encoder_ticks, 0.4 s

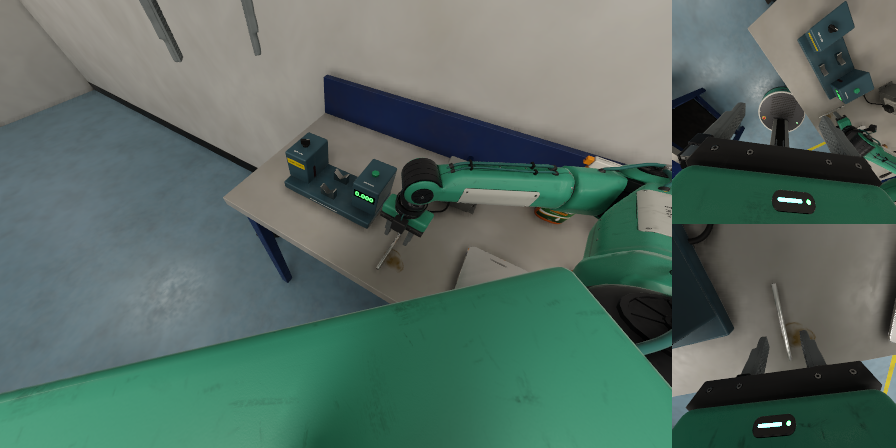R joints 66 61 -83 133 72 -88 120, 402 -250 75, -1 0 -100, -75 -66 1, 46. L joints 121 23 -91 82 117 -104 63, 577 77 472, 0 0 -100, 0 -100 0, 110. Torso joints 690. Camera 125 -16 608, 54 -12 -83, -21 -98 0
2799,2747,1105,3560,2871,1051,3415,46,3421,2308,1016,2985,3379,860,2764,110,690

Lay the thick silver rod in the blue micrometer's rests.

2799,2747,1105,3560,2870,1051,3415,46,3422,2310,1017,2988,3380,859,2766,110,690
